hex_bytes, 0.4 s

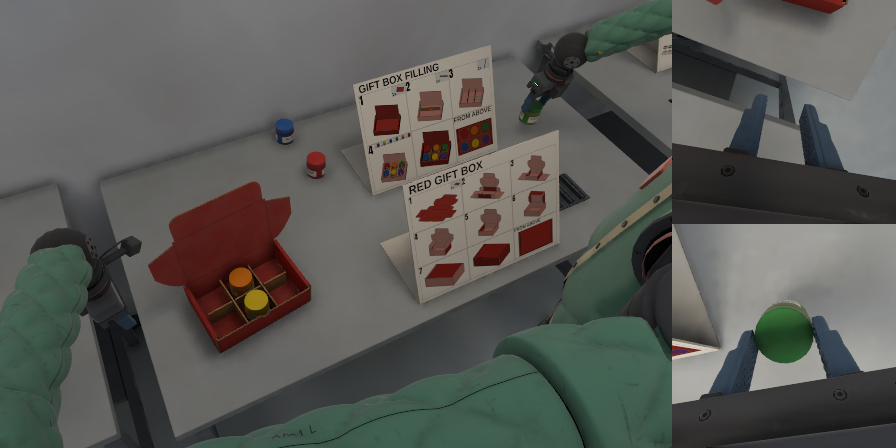R 605 964 1183, -9 98 18, 90 0 44, 52. L -353 858 440, 11 99 8, 57 0 -82, 32. Base. Camera 1076, 3 80 61, 100 -4 0

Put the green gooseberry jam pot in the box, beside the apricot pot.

8887C53DF7F881B81B9DC800800800800800800B49800800800
